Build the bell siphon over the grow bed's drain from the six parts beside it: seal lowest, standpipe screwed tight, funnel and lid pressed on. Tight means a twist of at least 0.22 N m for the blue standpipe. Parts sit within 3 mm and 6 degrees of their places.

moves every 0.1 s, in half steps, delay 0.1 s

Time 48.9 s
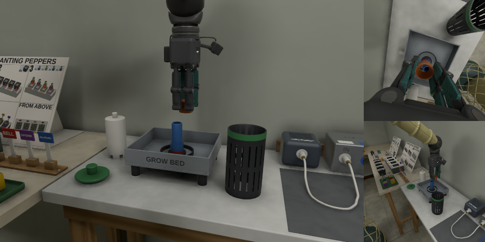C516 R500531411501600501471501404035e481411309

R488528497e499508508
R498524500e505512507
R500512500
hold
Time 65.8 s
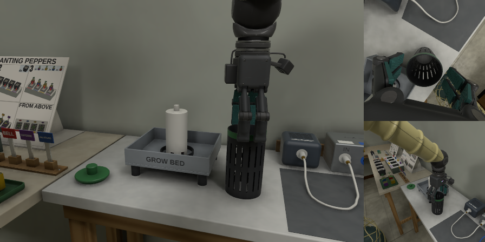C516 R532541379500600500491500400097e518415280

R500520500
R500510500
hold
hold
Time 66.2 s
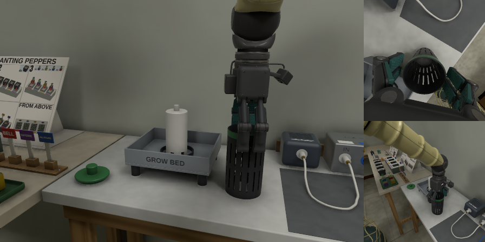C516 R532544379500600500491500400097e518418282

R500498500500500500469
hold
hold
R498500500
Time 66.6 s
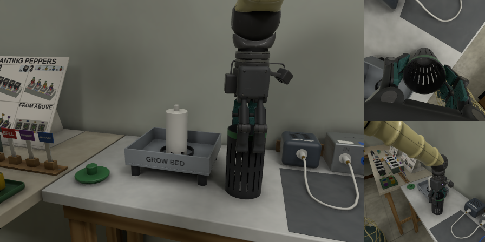C516 R532544380500600500491500400075e518418282

hold
hold
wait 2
R500474500e504494487
R500444500
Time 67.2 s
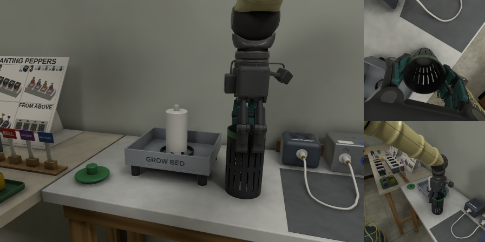C516 R532544380500600500491500400074e518418282

R493416509
R480404521
R462406537e470468504
R448414549e465474514
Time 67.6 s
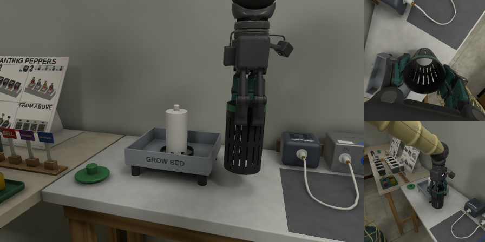C516 R531528381500600500491500400074e515411278

R440426552e459478525
R434428554e455478530
R432432555e456482532
R430434557e454486534
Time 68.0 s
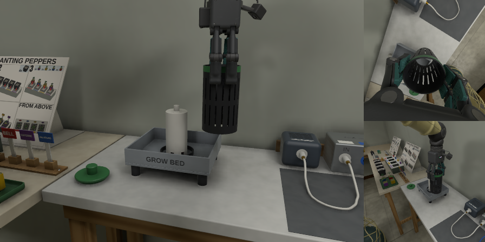C516 R518511392500600500491500400074e507405283

R430440555e454488536
R430446555e454492536
R441468546
R456494536
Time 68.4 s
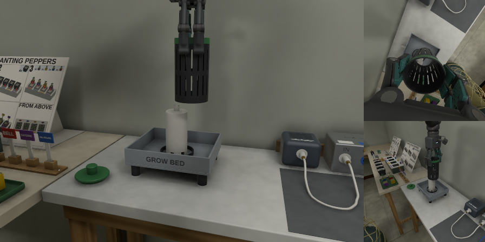C516 R503498404500600500491500400074e496403290

R476520521
R491532507
R496524500
hold
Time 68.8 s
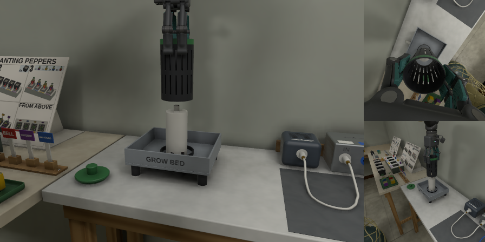C516 R497501409500600500491500400074e492404295

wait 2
R500500500
hold
R498500500
R498508502
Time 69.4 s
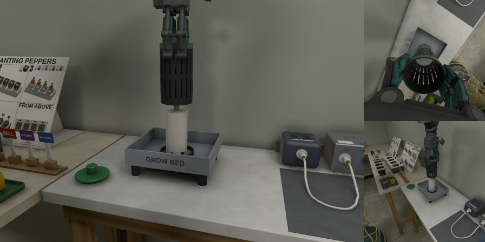C516 R496502409500600500491500400074e492405296

R499522504
R500540504e511520511
R500554502
R498564502
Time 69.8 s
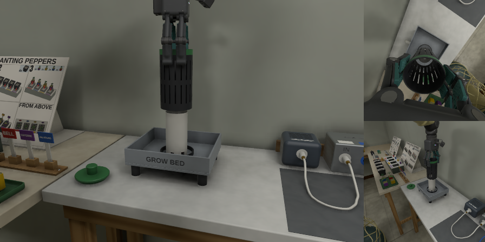C516 R496507410500600500491500400074e493407297

R494572501
R496572500
R500568498e512530517
R502554498
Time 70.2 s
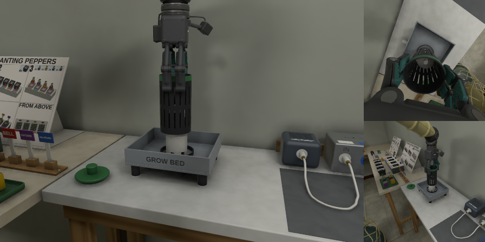C516 R496522410500600500491500400074e494413302

R502536498
R498520498
R498506498
hold
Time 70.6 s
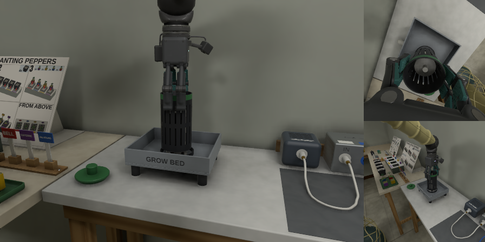C516 R496531410500600500491500400074e496417304

R502498498
hold
hold
hold
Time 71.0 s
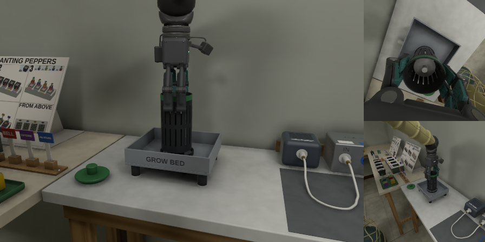C516 R496531410500600500491500400074e496417303

R500500500
R502504500
R502508502
R500508502
R500508500
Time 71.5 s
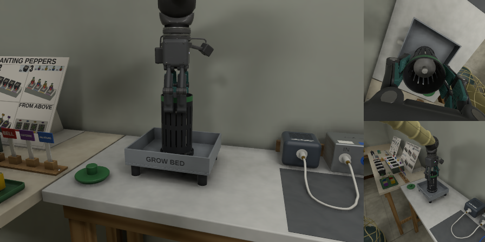C516 R497532410500600500491500400074e496417304

R498508498
R498508498
R500508500
R500506500
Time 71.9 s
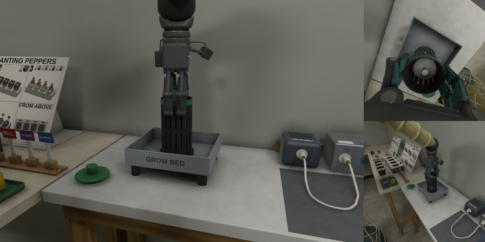C516 R496534410500600500491500400074e496418305

R500506500
R500508500
R500510500
R500512498
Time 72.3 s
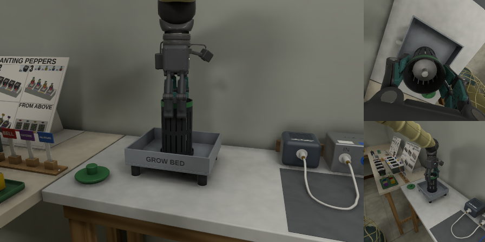C516 R497535410500600500491500400074e496418305

R500500500
hold
hold
hold
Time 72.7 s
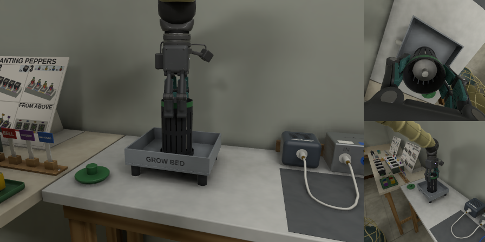C516 R497535410500600500491500400074e496418305

hold
hold
R500500500500500500514
hold
hold
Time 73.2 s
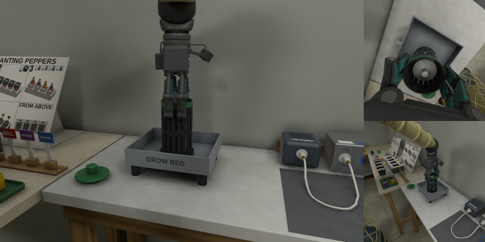C516 R497535410500600500491500400085e496418305

hold
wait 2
R498478500
R498454500500500500503
R494434497500500500503
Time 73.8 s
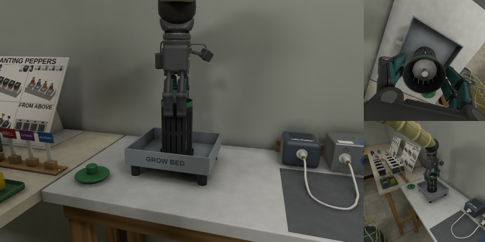C516 R497534410500600500491500400088e495418304

R485430492500500500489e493464477
R464450488
R444478485500500500486
R421512480
